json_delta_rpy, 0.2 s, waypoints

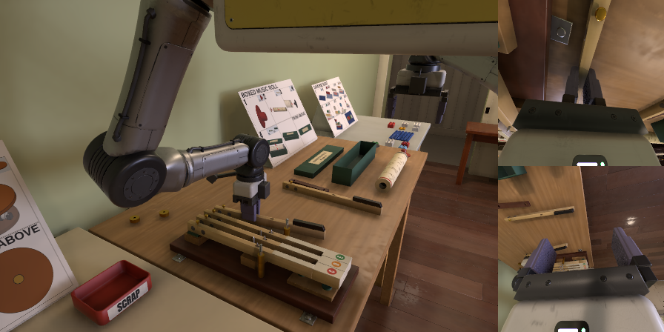R 517 24 270, 0 0 -100, 0 -100 0, 94. L 270 339 24, 0 0 -100, 99 14 0, 12. Camera -351 -65 455, 78 51 -37, 54 -84 -1

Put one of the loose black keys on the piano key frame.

{"right": {"position": {"x": 0.0, "y": -0.3, "z": 0.0}}, "left": {"position": {"x": 0.0, "y": 0.0, "z": 12.0}, "rotation": {"roll": 0.0, "pitch": 0.0, "yaw": -0.5}, "grip": 0.08}}
